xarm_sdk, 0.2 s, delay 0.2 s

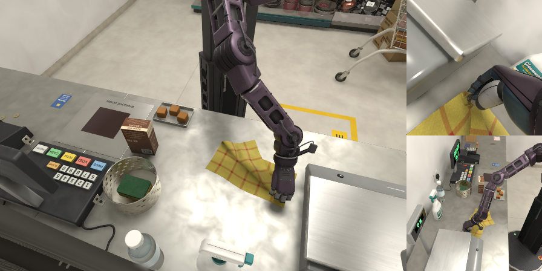R 604 -221 20, 3 4 -100, 82 -58 0, 0, tips 13 36 103, 17 47 105, 3 45 104, -10 41 102, -23 44 92. Camera 778 -568 717, -56 26 -78, 46 89 -3
arm.set_servo_cartesian([603.8, -221.0, 20.3, 179.8, -3.1, 54.7])
arm.set_gripper_position(0)
arm.move_thumb(12.9, 35.9, 102.8)
arm.move_index(17.4, 47.0, 104.8)
arm.move_middle(3.5, 45.3, 104.4)
arm.move_ring(-10.4, 41.5, 101.9)
arm.move_little(-23.3, 43.7, 91.9)

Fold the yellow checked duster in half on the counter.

arm.set_servo_cartesian([603.9, -221.0, 20.4, 179.7, -3.1, 54.7])
arm.set_gripper_position(292)
arm.move_thumb(12.9, 19.2, 103.9)
arm.move_index(17.5, 59.5, 104.9)
arm.move_middle(3.5, 59.6, 104.9)
arm.move_ring(-10.9, 59.8, 102.2)
arm.move_little(-23.3, 58.7, 91.9)
